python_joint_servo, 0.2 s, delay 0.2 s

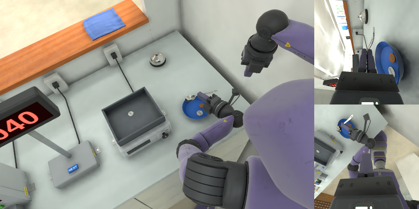R joints 118 -8 -93 55 -67 93 61, 381 96 297, 5 9 -100, 5 -100 -8, 0. L joints 29 21 -50 84 -46 -97 0, 426 240 65, 56 81 -19, -18 -11 -98, 2. Torso joints 405. Camera -67 166 827, 46 27 -85, 27 -95 -15
right.servo_j([2.059, -0.132, -1.615, 0.963, -1.176, 1.626, 1.068])
right.gripper.move(0.000)
left.servo_j([0.506, 0.370, -0.865, 1.463, -0.806, -1.686, 0.001])
left.gripper.move(0.002)
torso.move(0.405)

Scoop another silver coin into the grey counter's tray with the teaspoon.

right.servo_j([2.059, -0.131, -1.615, 0.963, -1.177, 1.626, 1.068])
left.servo_j([0.449, 0.542, -0.855, 1.781, -0.822, -1.719, -0.112])
left.gripper.move(0.000)
